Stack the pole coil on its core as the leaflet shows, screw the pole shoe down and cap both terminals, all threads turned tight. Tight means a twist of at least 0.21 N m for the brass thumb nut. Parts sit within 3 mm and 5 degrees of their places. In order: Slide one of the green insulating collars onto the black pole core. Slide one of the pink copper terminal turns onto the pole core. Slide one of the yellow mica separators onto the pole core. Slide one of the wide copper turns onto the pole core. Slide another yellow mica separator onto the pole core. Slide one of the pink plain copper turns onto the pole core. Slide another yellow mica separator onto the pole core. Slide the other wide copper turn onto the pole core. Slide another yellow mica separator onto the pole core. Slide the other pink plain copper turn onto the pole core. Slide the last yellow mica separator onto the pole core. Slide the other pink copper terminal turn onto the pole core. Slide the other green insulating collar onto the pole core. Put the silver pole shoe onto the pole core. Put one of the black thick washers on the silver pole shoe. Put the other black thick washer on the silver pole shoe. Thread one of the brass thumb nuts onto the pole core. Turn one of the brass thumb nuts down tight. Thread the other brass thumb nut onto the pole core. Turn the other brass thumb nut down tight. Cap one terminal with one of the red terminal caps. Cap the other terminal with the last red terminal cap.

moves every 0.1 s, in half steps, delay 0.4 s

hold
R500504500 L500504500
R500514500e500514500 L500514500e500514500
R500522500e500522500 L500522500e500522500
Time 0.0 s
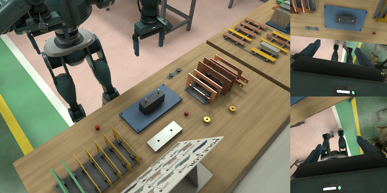C552 R413639422501600500417501445110e354618390 L509644425500600501417501444110e519606497

R500518500e500518500 L500518500e500518500
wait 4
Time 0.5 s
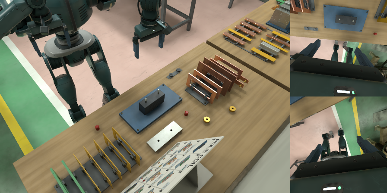C552 R413643422501600500417501445110e354622390 L509647425500600501417501444110e519610497

hold
L498500499499500502500
L493502496498498506500
L485506493497496510500
L476508488494492516500
L465510483490490523500
L456510481490488531500e506514505
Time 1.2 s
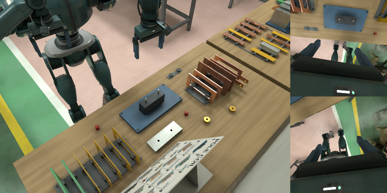C552 R413643422501600500417501445110e354622390 L508647425499600500417500444110e519610497

L447506476487484536500e508516507
R500498500 L443500472488478542500e509522508
L437492469488474551500e511526509
L435482468490470557500e512532510
L435468465494466566500e511530509
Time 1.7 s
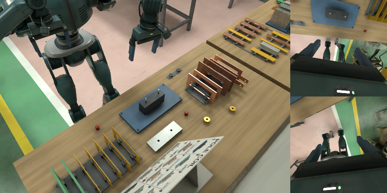C552 R413643422501600500417501445110e354622390 L499650421479597492425479438110e521614498

L440456462497462571500e511534512
L453442460502458578500e511540512
L469428460506454585500e513540519
L491418458513452593500e513542525
Re497496500 L515412458517452599500e510542522
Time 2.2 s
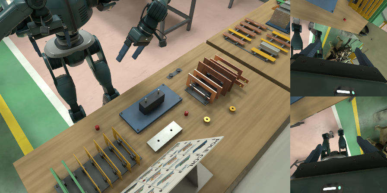C552 R413643422501600500417501445110e354622390 L480643411434569470473441424110e524622501

L543416456523452605500e509546523
L573424458530454610500e508548525
L602438461536456615500e506544529
L627462466539458620500e507540532
L645482469537458619500
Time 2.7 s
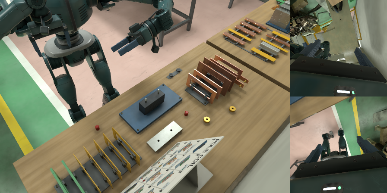C552 R413643422501600500417501445110e354621390 L479624400419514443548460422110e526633506

L651494472535458609500
L646500478532458598500
L636510485530458591500
L626526495529460589500
L612544504531462587500e502494507
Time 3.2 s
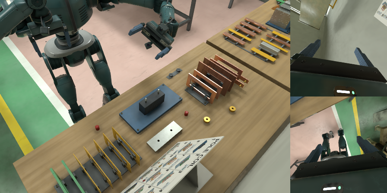C552 R413643422501600500417501445110e354621390 L511612391463470412567557452110e528642513

L596562517532464586500e502498507
L576574525533466584500e502496507
L561570534530468584500e502494504
L547546543525470585500
L539518550519470585500
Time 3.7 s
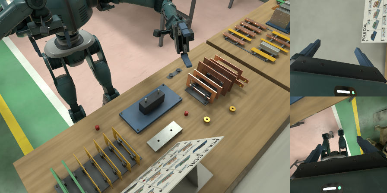C552 R413643422501600500417501445110e354621390 L547621390522496403497600495110e529641516

L537518558520468581500
L536550565527464570500
L538578575532458561500
L533584581532456554500
L523576583532458549500e500506506
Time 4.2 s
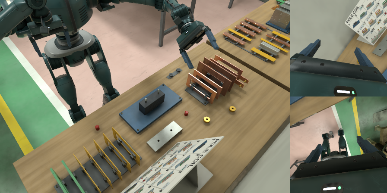C552 R413642422501600500417501445110e354621390 L560632400534537414431572504110e529637517

L515566581530460545500
L507560580530462539500
L503550576528464535500
L500538571526466531500
L495530564523468528500
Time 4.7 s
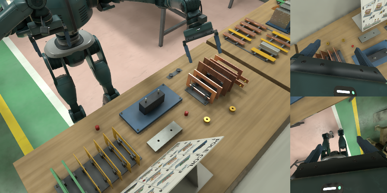C552 R413642422501600500417501445110e354621390 L568653423530579446405524481110e530637520

L491524556522472524500
L492520549518478518500
L495514540517482514500
L495510533514484512500e500506494
L495506522508488509500
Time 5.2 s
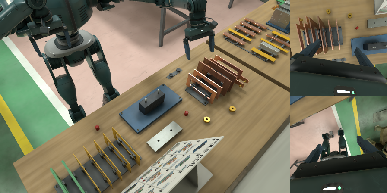C552 R413643422501600500417501445110e354621390 L568663441519594472410505457110e530637521

L495504515506494505500
hold
hold
L500502500500500500500
hold
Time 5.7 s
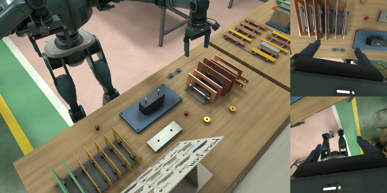C552 R413643422501600500417501445110e354621390 L566666450510598485417501445110e530638522

hold
hold
R500502503503502500500
R502504510508504497500
R507504516514504496500
R509504523520508496500
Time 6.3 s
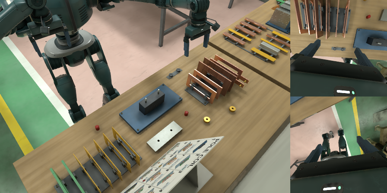C552 R413643422501600500417501445110e354621390 L566666450510599486417501444110e530638522

R511504530526510494500e489508501
R513502537532514493500e482510500
R515496544538518493500e482512500
R519490548543522492500e482516500
R522482551551524493500e479520500 L500500500
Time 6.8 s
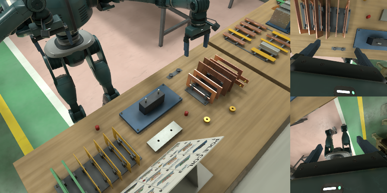C552 R415644429506598518413514452110e352623390 L566666450510599486417501444110e530638522

R525472551556528493500e475522502
R531462547562534495500e473520503
R534448540567538499500e473522503
R539436528572540502500e469520505
R542424512577544503500e466524505
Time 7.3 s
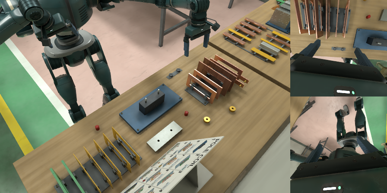C552 R421639442521580557407534485110e347628390 L566666450510599486417501444110e530638522

R548416491581548507500e462526507
R550412466587550509500e465524510
R551414438592552513500e461524511
R550420408596554517500e459520514
R546436382598554518500e461522514
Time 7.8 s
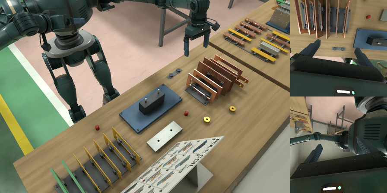C552 R431622446546535582411523540110e339633392 L566666450510599486417501444110e530638522

R540456355602556519500e459518517
R528482332604556521500e457518519
R513508316604556521500e456512520
R497542310606556520500
R479570310605558519500
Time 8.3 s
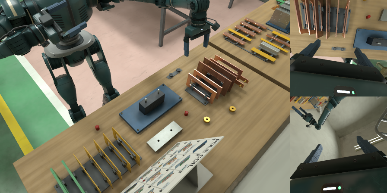C552 R445602415585476546449447568110e328639395 L566666450510599486417501444110e530638522

R459592317602558519500
R440604330599558517500
R423604347596560511500
R410598362591560504500e481506513
R403584382584558501500e487506510
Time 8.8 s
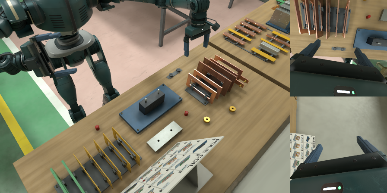C552 R441616369596481478483402512110e318641401 L566666450510599486417501444110e530638522

R399574403579558497500
R399566424573556494500
R404562446567552492500
R409556464565550492500
R415552482562546492500
